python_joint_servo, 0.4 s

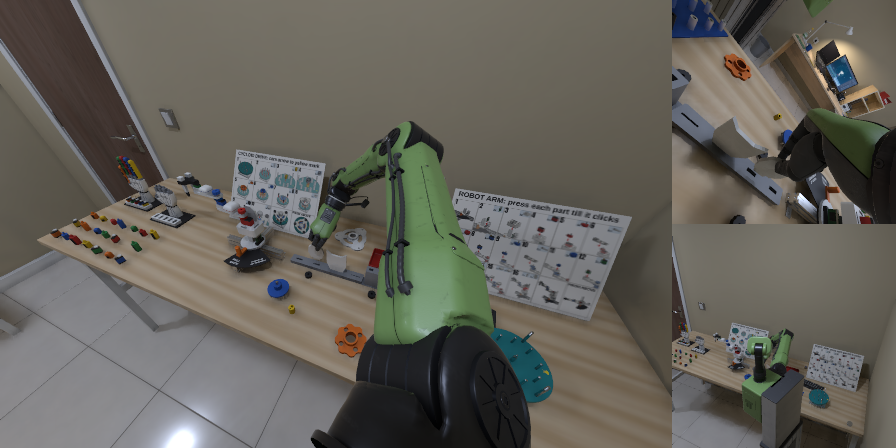R joints -53 119 68 70 22, 446 -471 107, 33 9 -94, -24 97 1, 0, tips 15 39 124, 16 55 125, 6 46 62, -10 43 56. Torso joints 639. Base. Head -55 38. Camera 99 -71 607, 45 -65 -62, -82 -57 0
arm.servo_j([-0.922, 2.071, 1.186, 1.225, 0.390])
arm.gripper.move(0.000)
arm.move_thumb(0.015, 0.039, 0.124)
arm.move_index(0.016, 0.055, 0.125)
arm.move_middle(0.006, 0.046, 0.062)
arm.move_ring(-0.010, 0.043, 0.056)
torso.move(0.639)
base.move(0.000, 0.000, 0.000)
head.move(-0.961, 0.663)

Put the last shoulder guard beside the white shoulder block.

arm.servo_j([-0.882, 2.139, 1.050, 1.487, 0.535])
arm.move_thumb(0.016, 0.050, 0.120)
arm.move_index(0.018, 0.044, 0.121)
arm.move_middle(0.006, 0.045, 0.062)
head.move(-0.958, 0.662)
